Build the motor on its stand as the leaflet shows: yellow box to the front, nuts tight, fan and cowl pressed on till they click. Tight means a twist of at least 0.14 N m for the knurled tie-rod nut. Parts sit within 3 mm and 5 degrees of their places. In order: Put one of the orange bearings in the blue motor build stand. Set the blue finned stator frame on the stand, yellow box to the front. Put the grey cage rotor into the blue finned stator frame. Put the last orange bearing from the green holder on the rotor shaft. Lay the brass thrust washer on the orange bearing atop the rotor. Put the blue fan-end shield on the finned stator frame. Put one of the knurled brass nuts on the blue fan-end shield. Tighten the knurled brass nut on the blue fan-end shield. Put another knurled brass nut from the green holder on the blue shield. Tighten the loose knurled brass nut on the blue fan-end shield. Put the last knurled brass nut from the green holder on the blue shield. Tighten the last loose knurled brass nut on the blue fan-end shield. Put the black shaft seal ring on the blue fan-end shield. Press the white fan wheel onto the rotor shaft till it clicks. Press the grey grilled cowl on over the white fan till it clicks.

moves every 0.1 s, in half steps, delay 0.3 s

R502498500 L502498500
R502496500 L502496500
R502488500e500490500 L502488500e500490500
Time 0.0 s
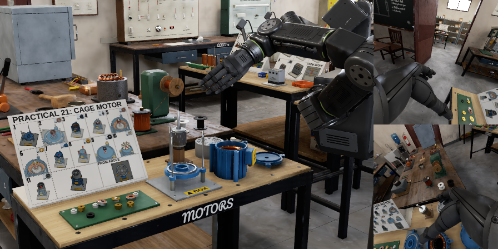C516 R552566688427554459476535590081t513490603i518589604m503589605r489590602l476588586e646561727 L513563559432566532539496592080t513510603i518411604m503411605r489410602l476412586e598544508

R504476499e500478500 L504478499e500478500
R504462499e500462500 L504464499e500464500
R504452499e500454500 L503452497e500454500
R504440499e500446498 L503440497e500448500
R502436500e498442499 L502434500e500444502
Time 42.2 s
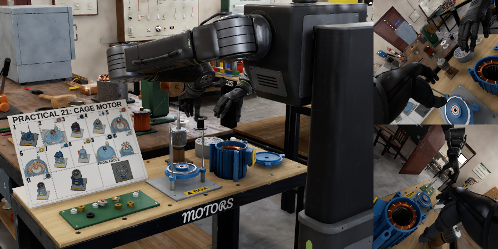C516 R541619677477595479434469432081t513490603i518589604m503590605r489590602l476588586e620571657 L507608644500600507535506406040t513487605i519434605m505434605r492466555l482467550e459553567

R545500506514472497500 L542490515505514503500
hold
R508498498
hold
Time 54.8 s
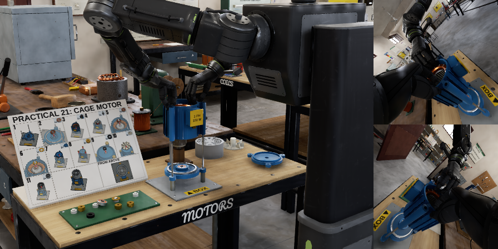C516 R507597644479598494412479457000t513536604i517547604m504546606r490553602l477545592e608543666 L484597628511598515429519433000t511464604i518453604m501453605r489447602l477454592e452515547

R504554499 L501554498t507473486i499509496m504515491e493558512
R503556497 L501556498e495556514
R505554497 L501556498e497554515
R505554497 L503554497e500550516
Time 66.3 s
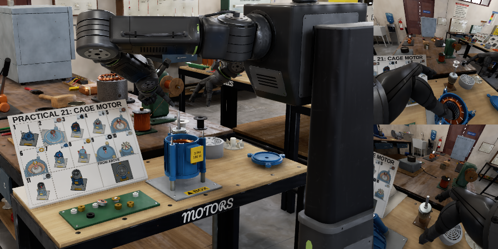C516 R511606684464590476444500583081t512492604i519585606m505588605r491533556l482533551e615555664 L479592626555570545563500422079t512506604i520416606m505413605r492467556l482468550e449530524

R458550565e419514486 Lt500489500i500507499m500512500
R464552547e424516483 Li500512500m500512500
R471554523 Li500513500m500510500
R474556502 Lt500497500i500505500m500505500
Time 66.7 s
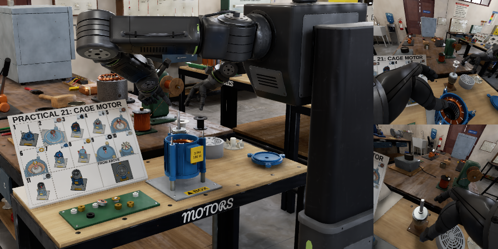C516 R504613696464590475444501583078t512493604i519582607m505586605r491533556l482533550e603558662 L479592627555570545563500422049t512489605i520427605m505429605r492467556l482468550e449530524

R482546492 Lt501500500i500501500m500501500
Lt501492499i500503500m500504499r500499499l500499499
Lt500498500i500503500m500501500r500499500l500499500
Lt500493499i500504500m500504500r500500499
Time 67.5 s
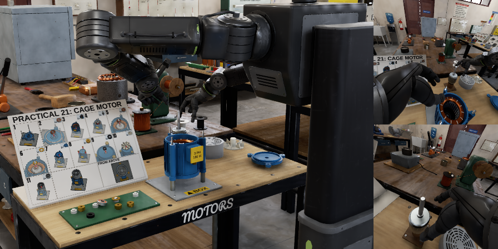C516 R498624698464590476444500583078t512493604i519582607m505586605r491533556l482533550e593562659 L479592626555570545563500422025t513478604i520441605m505441605r492466555l482467550e449530524

Lr500500499
hold
hold
L504498499
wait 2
R494516493
R487534489
R482548486
R482548486 L502500500
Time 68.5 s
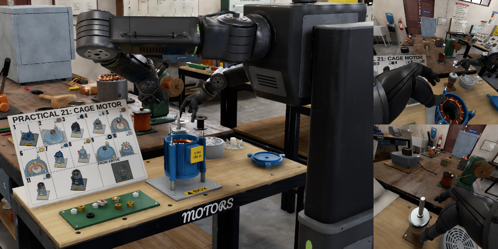C516 R498624698464590476444500583078t512493604i519582607m505586605r491533556l482533550e593562658 L479592626555570545563500422029t513482604i520439605m505440605r492466555l482467550e449530524

R485544487
R487540487
R487538487
R489538486
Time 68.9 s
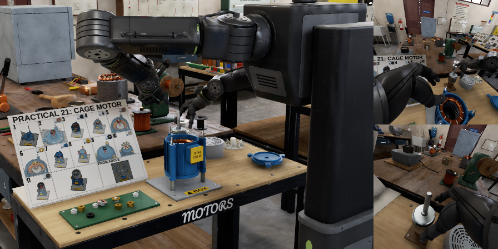C516 R495632696464590475444500583078t512493604i519582607m505586605r491533556l482533550e586567654 L479592626555570545563500422029t513482604i520439605m505440605r492466555l482467550e449530524

R491526490500502500500
hold
Ri501504499
hold
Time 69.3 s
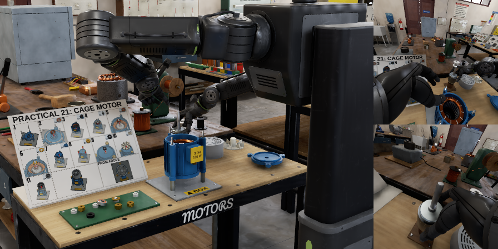C516 R492639694464590475444500583078t512493604i519582607m505586605r491533556l482533550e580570649 L480592626555570545563500422029t513482604i520439605m505440605r492466555l482467550e449530524

hold
Rt500507500i500498499m500495500
hold
Rt500506500i500497499m500495500
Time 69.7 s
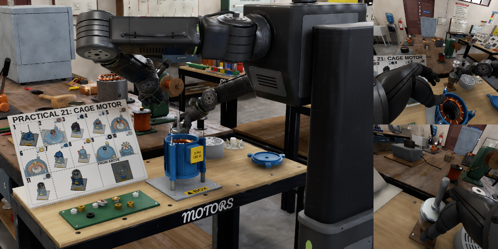C516 R492640694464590475445500583079t512493604i520585606m505586605r491534556l482533550e580570649 L480592626555570545563500422029t513482604i520439605m505440605r492466555l482467550e449530524

Rt500506500i500495500m500495500
Rt500507500i500494500m500495500
Rt500506500i500494500m500495500
Rt500502500i500495500m500495500
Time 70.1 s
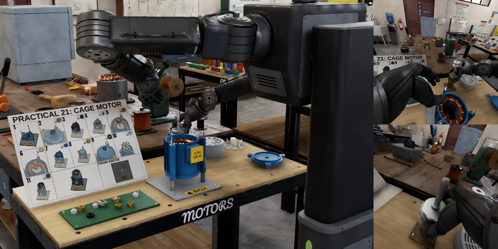C516 R492640694464590476445500583067t512501604i520581605m505580605r491534556l482533550e580570649 L480592626555570545563500422029t513482604i520439605m505440605r492466555l482467550e449530524

Rt500501500i500494500m500495500
Ri500494500m500495500
Rt500507500i500497500m500498500
Rt501522498i499492500m500492499r500500498l500501498
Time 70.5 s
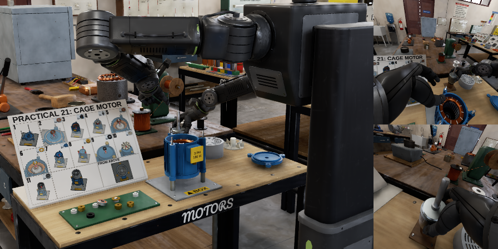C516 R492640694464590476445500583056t512504604i520573605m505573605r491534556l482533550e580570649 L480592626555570545563500422029t513482604i520439605m505440605r492466555l482467550e449530524

Rt502534494i499485499m500486497l501500498
Rt503537492i499483498m500483496r500500497l501500498
Rt503537491i499481498m500482496l501500498
Rr500500498
Rr500500498l500500498
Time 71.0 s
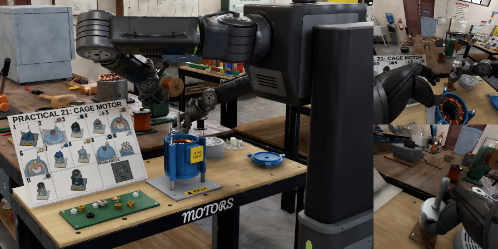C516 R492640694464590476445500583052t513507604i520572605m505572605r492533553l482533548e580570649 L480592626555570545563500422029t513482604i520439605m505440605r492466555l482467550e449530524

Rm499482496r500500498l500500498
hold
R503492497r500500498l500501498
R503472497
R503446497
R504422499r500501499l500501499e536458541
R505408497
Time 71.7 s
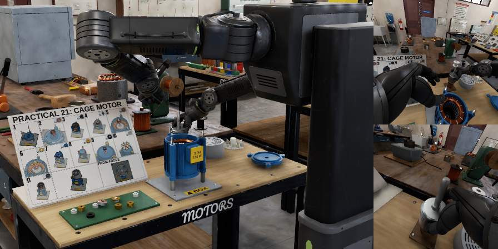C516 R492640694464590475445500583052t512507605i521572605m505572605r492533549l482534544e580570649 L479592626555570545563500422029t513482604i520439605m505440605r492466555l482467550e449530524

R508388498
R505378497
R504368499t506537491r500501499
R503370495
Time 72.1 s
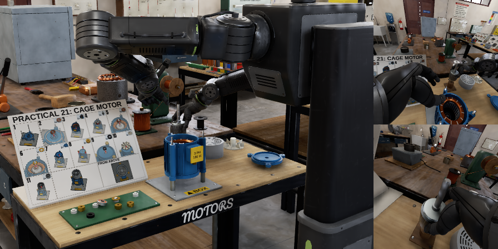C516 R492629694464590476445500583052t511507604i520571605m505572605r492534548l482535543e587563656 L479592627555570545563500422029t513482604i520439605m505440605r492466555l482467550e449530524

R504374489e524444523
R507386476500498500500e521444522
R507408449500492500500e524456517
R509434424500484500500e524474513
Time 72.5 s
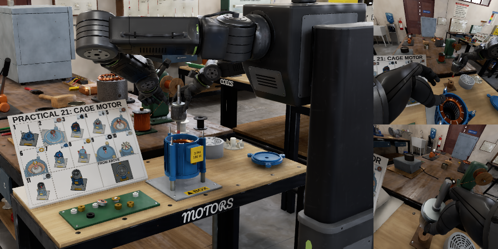C516 R492609694464590476445500583052t511507605i521571605m505572605r492535547l482535543e593554661 L479592627555570545563500422029t513482604i520439605m505440605r492466555l482467550e449530524

R509458399499478502500i497481498r499501499e525488509
R508474385499476502500e522496505
R510482376498476500500e513500503
R510486375498476500500e509500502
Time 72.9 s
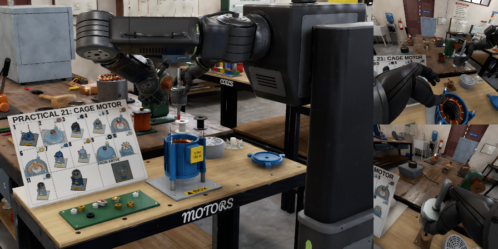C516 R493596685465590475441500581052t512507605i521571605m504572605r492535547l482535543e597549664 L479592627555570545563500422029t513482604i520439605m505440605r492466555l482467550e449530524

R512486374498476500500e504502501
R512486374498476500500e498504499
R510488375500476500500e493506497
R509492381500478500500e486510495
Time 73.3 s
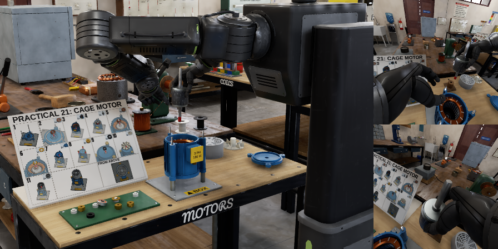C516 R494594665468590470431500572052t512507605i519571606m504572605r491536547l482535543e600549664 L479592627555570545563500422029t513482604i520439605m505440605r492466555l482467550e449530524

R508510402500482500500e486518493
R508530430498488500500e490524492
R505552462498492500500e491532490
R504566483e495536489
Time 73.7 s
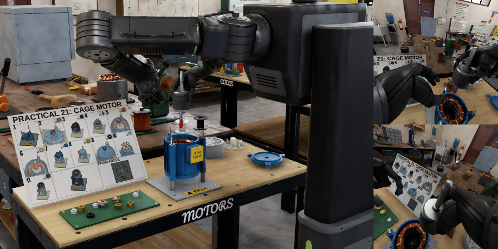C516 R495594645473590466422500563052t512507605i519571606m504572605r491536547l482535543e599551664 L479592627555570545563500422029t513482604i520439605m505440605r492466555l482467550e449530524

R505574495e497540486
R506572499e499540486
R506550499e497530488
Re499514494
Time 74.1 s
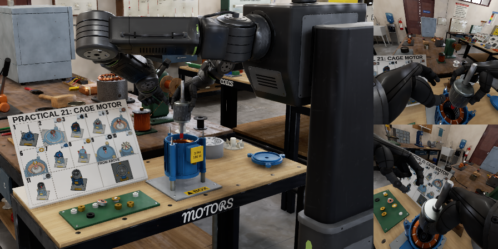C516 R495603638474590465419500559052t512507605i519571606m504572605r491536547l482535543e598557662 L479592627555570545563500422029t513482604i520439605m505440605r492466555l482467550e449530524

hold
R504494499
hold
hold
